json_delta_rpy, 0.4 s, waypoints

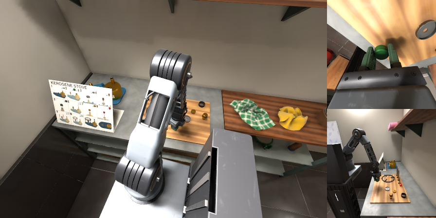R 1 -356 96, -1 0 -100, -41 -91 0, 33. Base. Head -75 52. Camera -41 94 835, 16 -59 -79, -97 -26 0

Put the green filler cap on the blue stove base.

{"arm": {"position": {"x": 30.1, "y": -40.6, "z": 58.1}, "rotation": {"roll": 0.1, "pitch": -0.3, "yaw": 3.8}, "grip": 0.31}, "base": {"forward": 0.1, "left": 0.0, "turn_left": 0.0}, "head": {"pan": 0.1, "tilt": 0.0}}
